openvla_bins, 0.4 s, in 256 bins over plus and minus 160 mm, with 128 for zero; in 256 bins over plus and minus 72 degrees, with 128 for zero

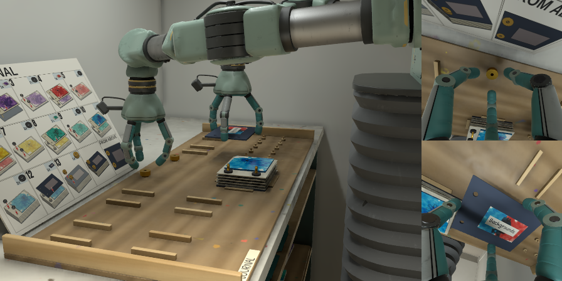R 54 -26 1143, 0 97 22, 31 -21 93, 116, tips 0 -65 148, 57 32 147, -59 33 147. L -148 41 1017, 0 97 23, -46 -20 86, 48, tips 0 32 147, 27 -16 147, -28 -16 147. Base. Camera 325, 0 -97 -23

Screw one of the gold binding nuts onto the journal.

141 145 54 128 128 128 182 128 128 128 128 128 128 128 128 128 128 128 128 128 128 128 86 128 128 128 128 128 128 128 128 128 128 128 128
